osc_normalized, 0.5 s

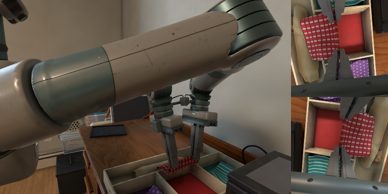R 611 -204 105, -16 -12 -98, 6 99 -13, 5. L 515 -196 103, 14 -19 -97, -7 -98 18, 5. Base. Camera 158 -584 423, 52 84 -18, 85 -52 2

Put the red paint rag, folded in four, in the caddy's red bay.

[-0.005, -0.017, -0.013, -0.011, 0.008, 0.001, 0.95, 0.000, -0.012, -0.015, -0.011, 0.001, 0.005, 0.90, 0.000, 0.000, 0.000]
